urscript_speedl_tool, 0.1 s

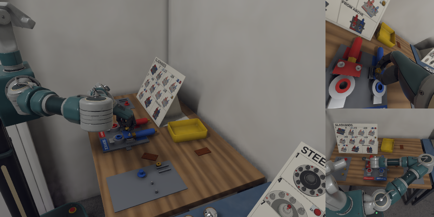R -179 589 937, 1 100 1, 100 -1 7, 11, tips 14 34 123, 23 61 124, 6 60 124, -10 43 56, -22 41 51. Base. Camera 1530, 0 46 89, 100 1 0

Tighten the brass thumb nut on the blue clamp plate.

speedl(in_tool([0.003, 0.001, -0.004, -0.01, -0.01, 2.01]), a=5)
rq_move(255)
set_thumb([0.000, 0.000, 0.000])
set_index([0.000, 0.000, 0.000])
set_middle([0.000, 0.000, 0.000])
set_ring([0.000, 0.000, 0.000])
set_little([0.000, 0.000, 0.000])
set_base([0.000, 0.000, 0.00])
